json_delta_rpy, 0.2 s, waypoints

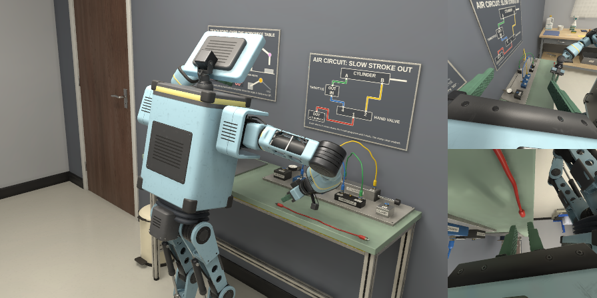R 262 -279 55, 8 77 -63, -99 -2 -15, 22. L 389 159 498, 34 -88 -32, -93 -26 -26, 110. Base. Camera -1138 -1263 812, 68 66 -31, 70 -71 2

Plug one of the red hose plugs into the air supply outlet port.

{"right": {"position": {"x": -0.5, "y": 15.8, "z": -17.1}, "rotation": {"roll": -0.3, "pitch": -0.1, "yaw": -0.4}}, "left": {"position": {"x": 0.2, "y": 0.0, "z": 0.0}}, "base": {"forward": 0.1, "left": 0.0, "turn_left": 0.0}}
